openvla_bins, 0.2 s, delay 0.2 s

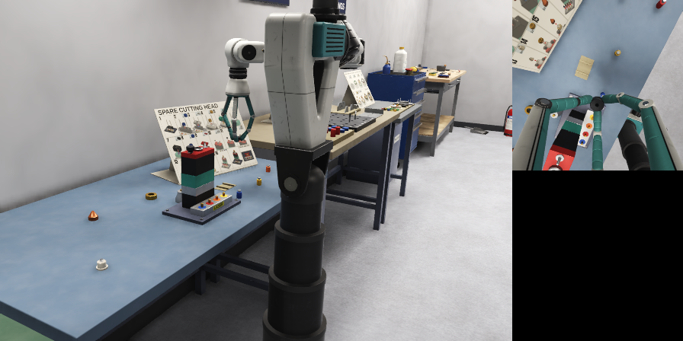R -66 -113 1558, -3 95 30, 79 21 -58, 18, tips 0 -16 199, 13 7 199, -13 7 199. Base. Camera 548, 3 -96 -29

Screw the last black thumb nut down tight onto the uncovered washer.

107 128 102 128 102 121 5 128 128 128 128 128 128 128 128 128 128 128 128
